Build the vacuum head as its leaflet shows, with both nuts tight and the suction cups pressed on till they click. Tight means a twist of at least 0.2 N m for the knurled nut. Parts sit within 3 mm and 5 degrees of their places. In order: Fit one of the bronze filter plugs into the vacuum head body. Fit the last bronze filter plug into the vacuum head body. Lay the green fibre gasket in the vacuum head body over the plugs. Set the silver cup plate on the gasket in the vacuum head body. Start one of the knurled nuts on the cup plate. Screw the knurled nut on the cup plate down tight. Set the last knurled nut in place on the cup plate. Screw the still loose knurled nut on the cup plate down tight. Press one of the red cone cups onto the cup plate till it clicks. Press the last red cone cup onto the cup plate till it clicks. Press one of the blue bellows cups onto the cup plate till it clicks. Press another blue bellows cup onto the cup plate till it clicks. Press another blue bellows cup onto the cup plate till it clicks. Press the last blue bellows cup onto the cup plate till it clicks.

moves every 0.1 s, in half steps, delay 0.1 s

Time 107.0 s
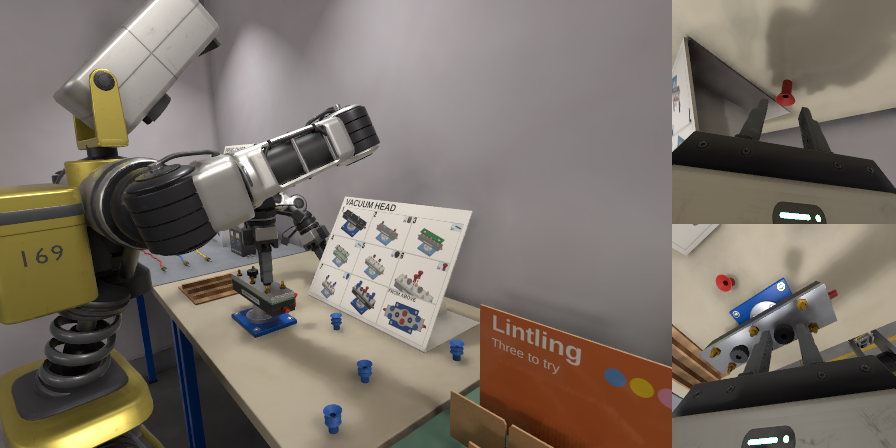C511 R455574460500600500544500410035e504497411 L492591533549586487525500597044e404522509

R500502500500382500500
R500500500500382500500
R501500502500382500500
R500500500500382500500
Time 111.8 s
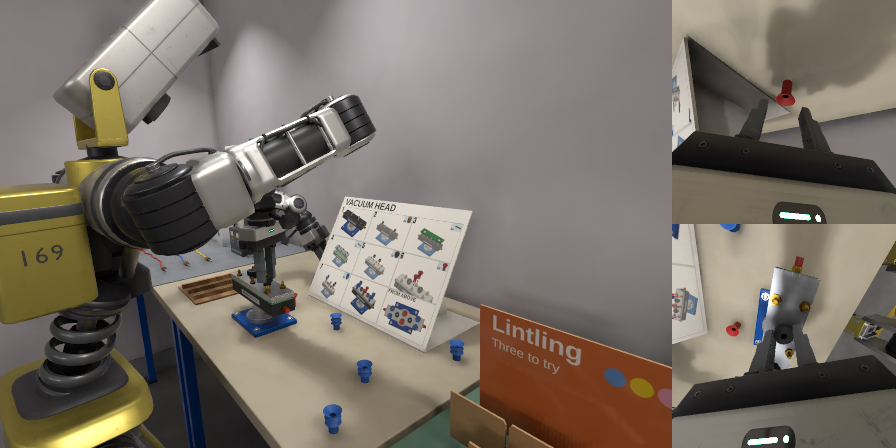C511 R455574460500600500459500409025e502493411 L492591533549586487525500597044e404522509

R500500500500384500500
R500500500500382500500
R500502500500382500500
R500500500500382500500
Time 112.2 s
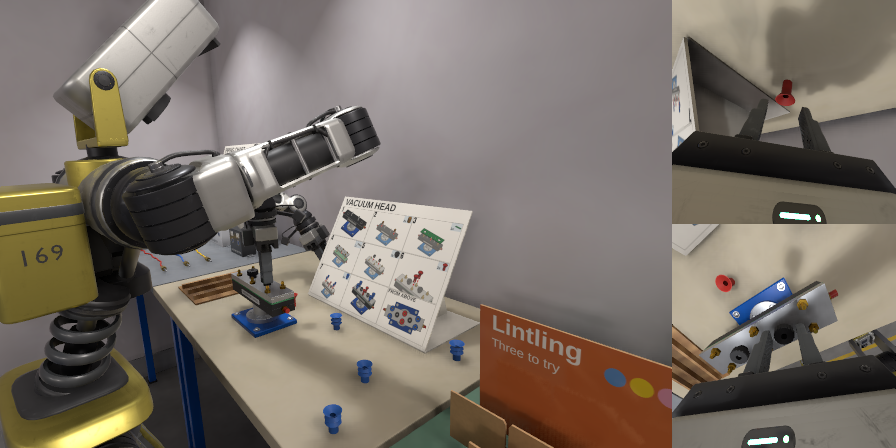C511 R455574460500600500544500410034e504497411 L492591533549586487525500597044e404522509

R500500500500382500500e503512500
R500500500500382500500
R500500500500382500500
R500500500500382500500
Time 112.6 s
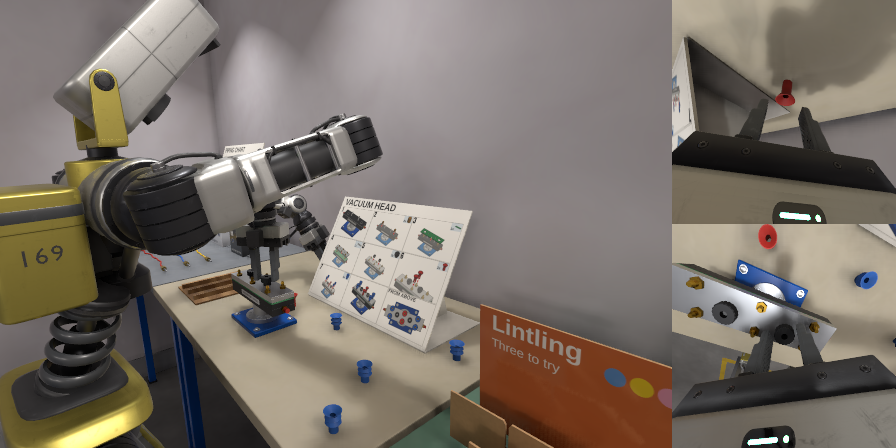C511 R455574460500600500598500478034e505500411 L492591533549586487525500597044e404522509

R500500500500380500500
R500502500500382500500e505506497
R500500500500382500500
R500500500500382500500
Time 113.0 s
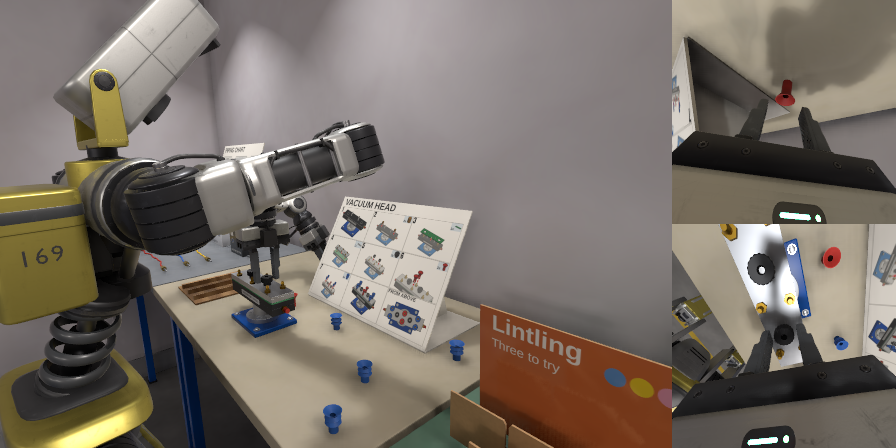C511 R455574460500600500578500563034e506503411 L492591533549586487525500597044e404522509

R500500500500382500500
R500500500500382500500
R500500500500382500500
R500500500498382501500e503504498
